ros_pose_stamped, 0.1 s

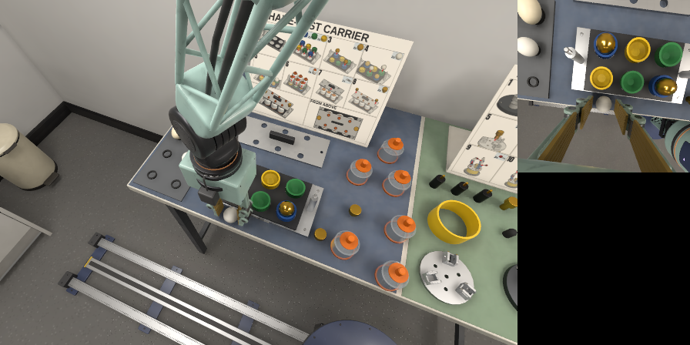R 577 -253 36, -1 0 -100, -100 0 1, 56. Base. Camera 404 -31 680, 20 -47 -86, -92 -39 0
pose: {position: {x: 0.5771, y: -0.2530, z: 0.0362}, orientation: {x: 0.708, y: -0.706, z: -0.003, w: 0.001}}
gripper: {position: 0.0558}
base: {forward: 0.0000, left: 0.0000, turn_left: 0.000}

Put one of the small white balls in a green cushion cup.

pose: {position: {x: 0.5771, y: -0.2530, z: 0.0322}, orientation: {x: 0.708, y: -0.706, z: -0.002, w: 0.001}}
